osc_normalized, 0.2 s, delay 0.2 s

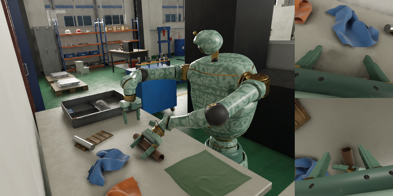R 590 -160 110, 0 0 -100, -100 0 0, 68. L 651 -1 20, 89 -1 -46, -1 -100 1, 100. Base. Camera 1013 736 570, -48 -81 -32, -85 53 -7

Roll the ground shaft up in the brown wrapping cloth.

[0.000, 0.000, 0.000, 0.000, 0.000, 0.000, -0.24, 0.004, -0.002, 0.040, 0.000, 0.000, 0.000, -0.82, 0.000, 0.000, 0.000]
